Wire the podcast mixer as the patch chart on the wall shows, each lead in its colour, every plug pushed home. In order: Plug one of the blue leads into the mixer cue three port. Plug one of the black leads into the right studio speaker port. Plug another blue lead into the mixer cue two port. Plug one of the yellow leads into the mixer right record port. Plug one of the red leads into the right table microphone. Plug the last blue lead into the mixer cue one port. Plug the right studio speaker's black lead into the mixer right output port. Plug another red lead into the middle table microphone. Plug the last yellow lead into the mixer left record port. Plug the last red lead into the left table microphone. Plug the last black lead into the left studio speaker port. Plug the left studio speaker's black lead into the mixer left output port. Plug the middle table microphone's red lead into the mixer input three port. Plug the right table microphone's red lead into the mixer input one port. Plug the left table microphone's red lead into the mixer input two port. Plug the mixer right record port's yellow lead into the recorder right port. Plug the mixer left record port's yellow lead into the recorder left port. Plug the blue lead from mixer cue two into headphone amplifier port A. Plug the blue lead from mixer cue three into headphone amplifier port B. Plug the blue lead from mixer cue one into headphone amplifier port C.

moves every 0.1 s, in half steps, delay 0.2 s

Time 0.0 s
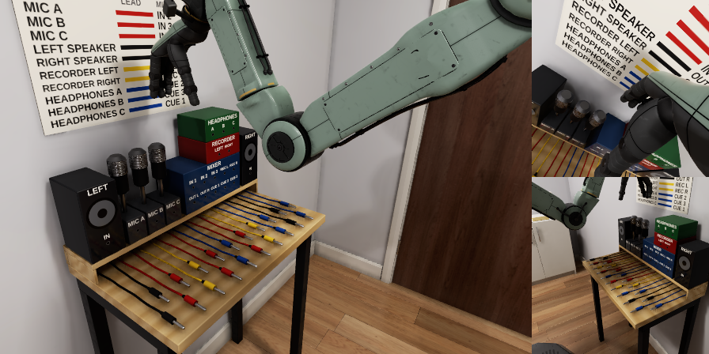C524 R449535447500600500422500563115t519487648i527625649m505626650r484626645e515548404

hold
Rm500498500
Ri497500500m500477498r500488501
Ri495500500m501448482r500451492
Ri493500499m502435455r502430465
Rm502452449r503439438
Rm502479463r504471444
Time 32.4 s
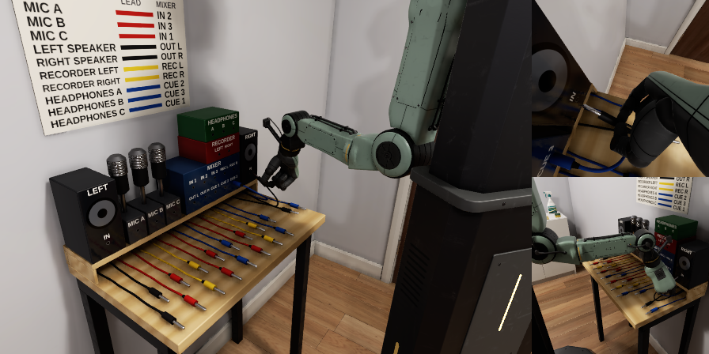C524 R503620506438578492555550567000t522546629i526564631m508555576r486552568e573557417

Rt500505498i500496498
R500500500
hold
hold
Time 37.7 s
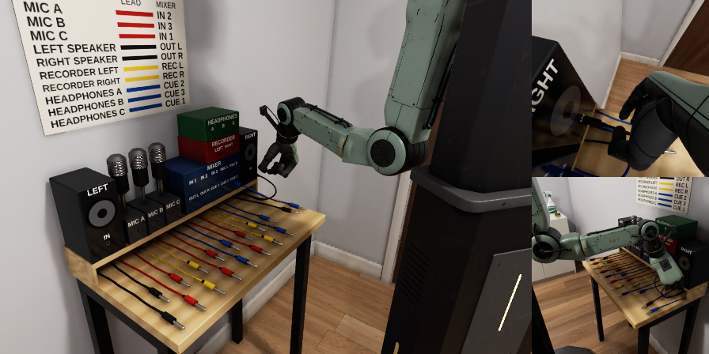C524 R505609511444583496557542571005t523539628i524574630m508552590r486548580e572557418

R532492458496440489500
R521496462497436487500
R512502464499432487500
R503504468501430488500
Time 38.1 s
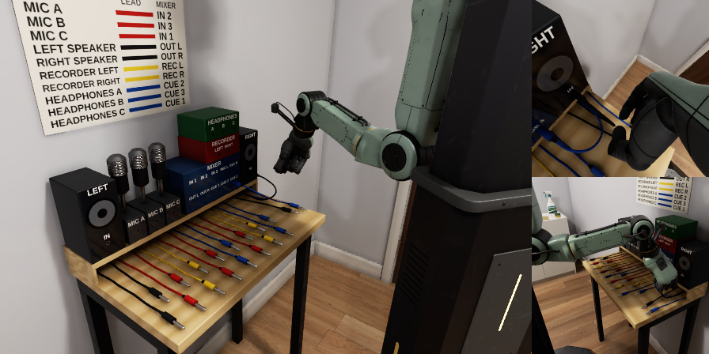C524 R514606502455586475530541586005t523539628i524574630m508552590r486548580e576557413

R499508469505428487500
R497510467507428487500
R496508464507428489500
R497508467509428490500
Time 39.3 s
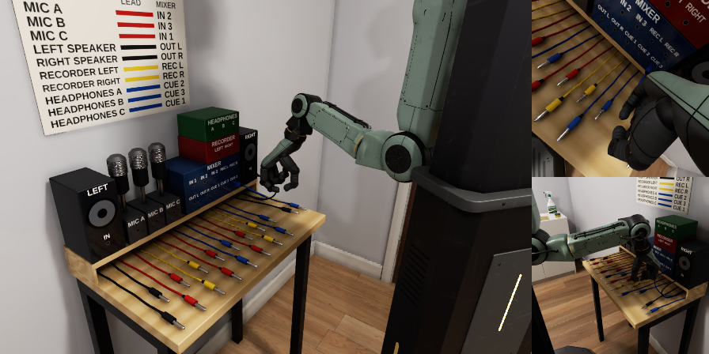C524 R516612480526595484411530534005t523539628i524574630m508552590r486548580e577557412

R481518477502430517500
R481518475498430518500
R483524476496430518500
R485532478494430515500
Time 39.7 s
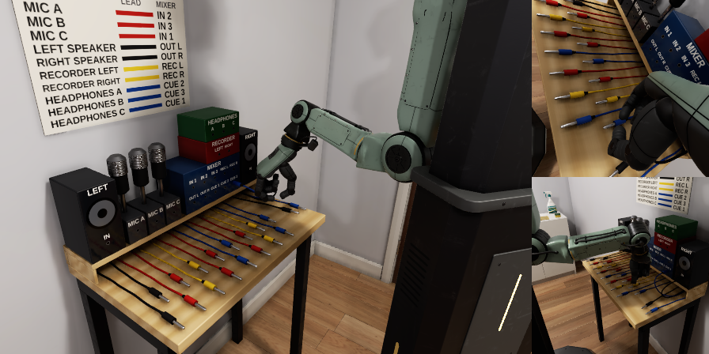C524 R512616475518598501403518483005t523539628i524574630m508552590r486548580e577557412

R488538481491436512500
R491540486491444510500
R494534490492458508500
R495524495493472505500
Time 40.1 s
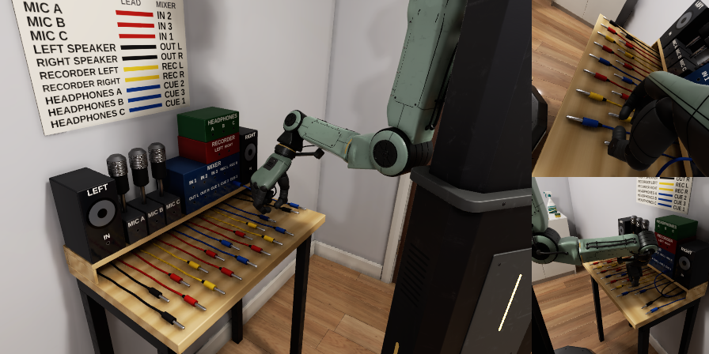C524 R508623470505600504424506436005t523539628i524574630m508552590r486548580e572556420

R498514498498486502500
hold
R500500500500500500500
hold
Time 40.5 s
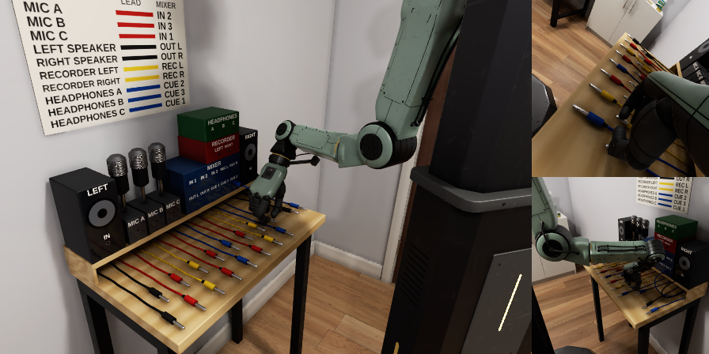C524 R507629468501600500441501419005t523539628i524574630m508552590r486548580e567555426

hold
R505504497
R510512492
R512522491500498500500
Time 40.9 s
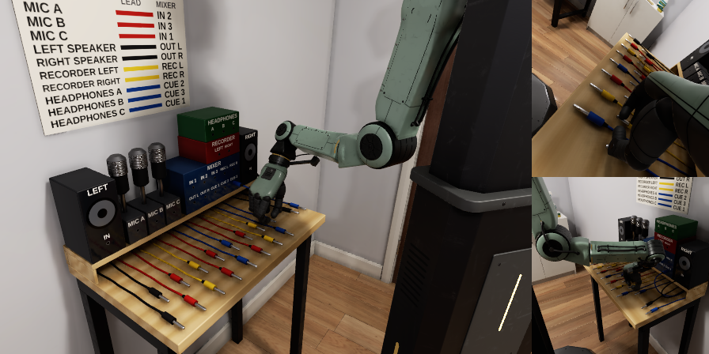C524 R507629468501600500441501419005t523539628i524574630m508552590r486548580e567555426

R512528491
R510526494
R504520499
R500512500
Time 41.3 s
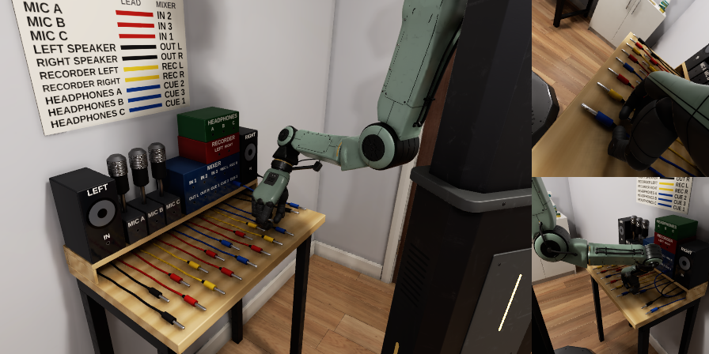C524 R509633466501600500442500419005t523539628i524574630m508552590r486548580e568556425

R500504500
hold
hold
Rt500501500i500498500
Rt499504500i500496500
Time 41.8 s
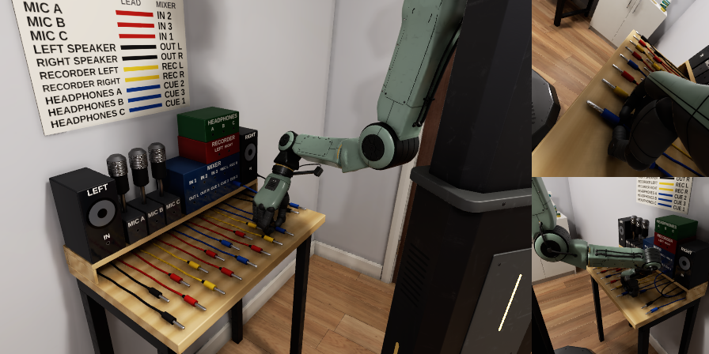C524 R510636466501600500442501419004t523539628i524574630m508552590r486548580e568556425

Ri500496500
Rt500504500i501495500
Rt500503500i500495500
Rt500503500i500495500
Rt500499500i499500500
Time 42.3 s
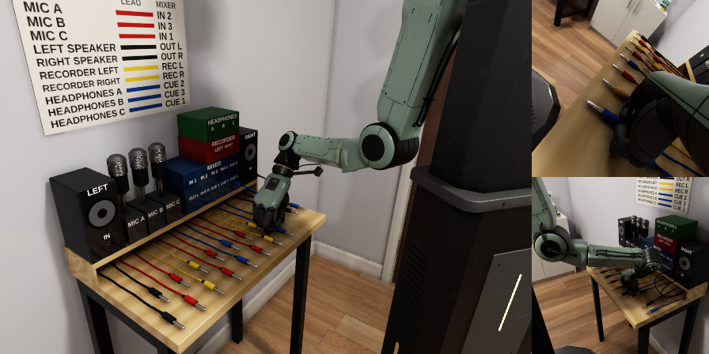C524 R510636466501600500442501419000t522543629i524569630m508552590r486548580e568556425

Rt501503498i501497498m500500499r500500499
Rt501507497i501493497m500499496r500500496
Rt501509496i502491496
Rm500500496r500500496
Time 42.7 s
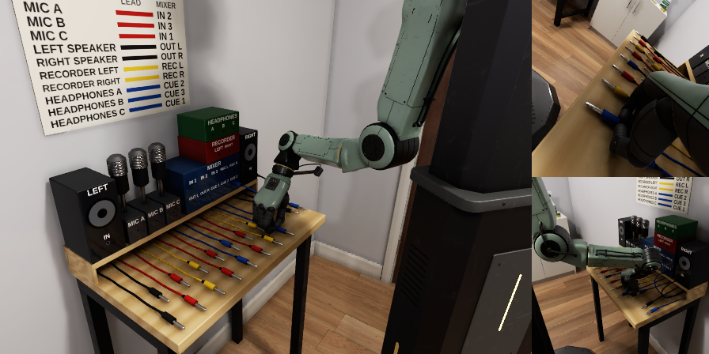C524 R510636466501600500442501419000t522544629i525567630m508552590r486548579e568556425

Rt501509496i502492496m500500496r500500497
Rm500500496r500500497
Rm500500496r500501497
Ri501491495m500500496r500501497
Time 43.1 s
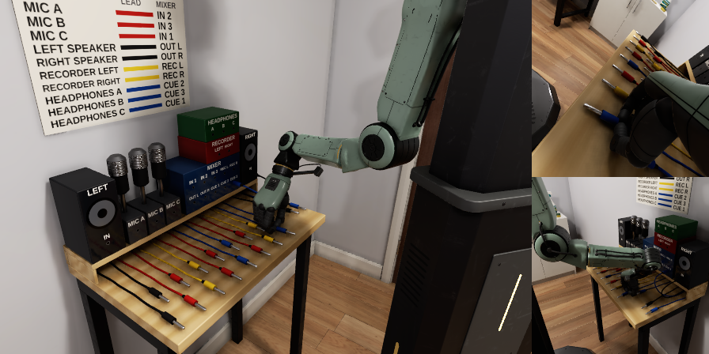C524 R510636466501600500442501419000t522545628i526565630m508552584r486548575e568556425

R500498498m500500496r500501497
R503492497m500500496r500501497
R510486492500504500500m500501497r500501497
R520476484502514498500
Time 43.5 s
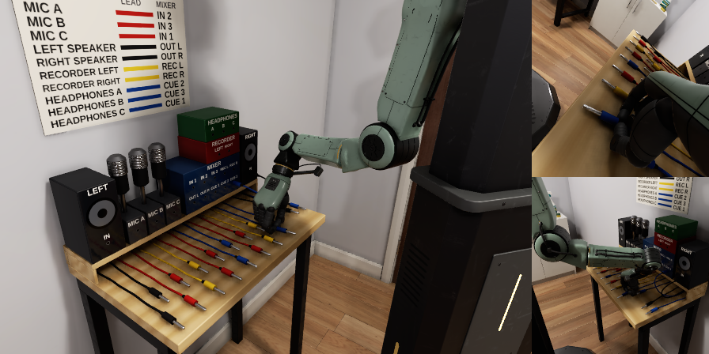C524 R510636466501600500442501419000t522546628i526565630m508552579r486549571e568556425

R528466478505526497500t501509495m500502499r500502499
R524464475506540493500
R515466479504554491500
R498474489502564490500
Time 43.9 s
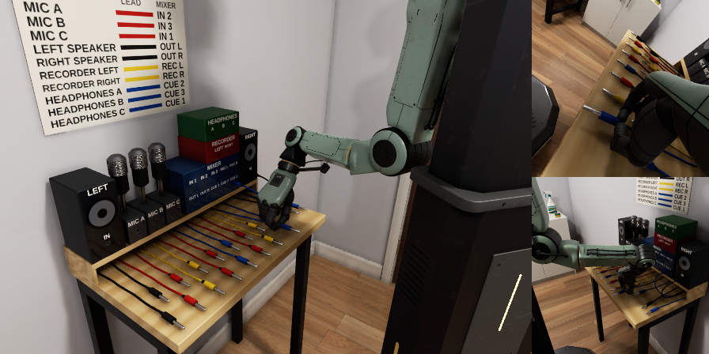C524 R514631463502600502433503425000t522546628i526565630m508553576r486551568e574557417

R485482501503568488500
R477486509500566490500
R473486512500566492500
R473486512498564491500
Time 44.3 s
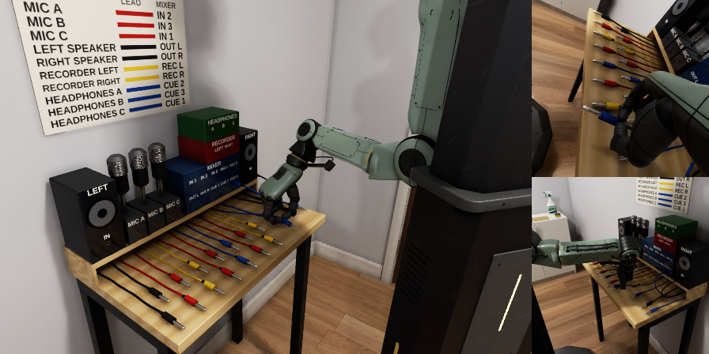C524 R514625460511599501408511463000t522546628i526565630m508554576r486552568e582557404

R475484511497560493500
R477486511495558493500
R477488509495560493500
R475488511495560495500
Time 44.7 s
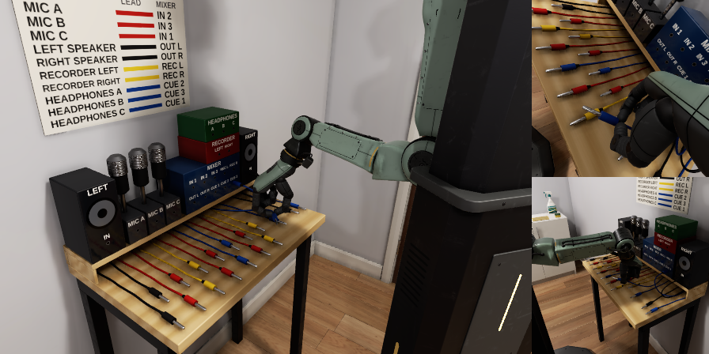C524 R509622462517598492402518511000t522546628i526565630m508554576r486552568e584556403

R476488513493560496500
R478488515490562498500
R478488517488564499500
R478488517485566501500
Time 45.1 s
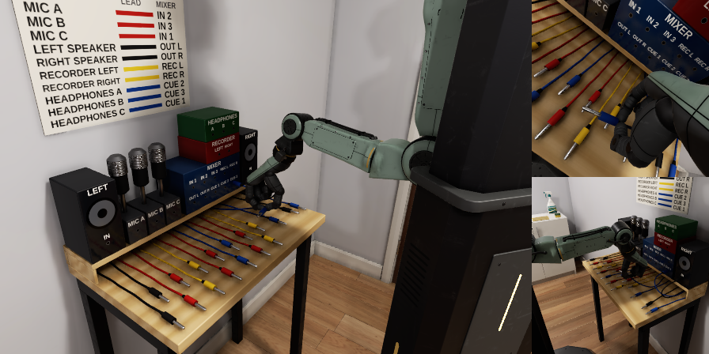C524 R503619464515597479418524552000t522546628i526565630m508554576r486552568e584557405

R477490519485568503500
R479492522485570505500
R477490521486570507500
R477492519488570509500
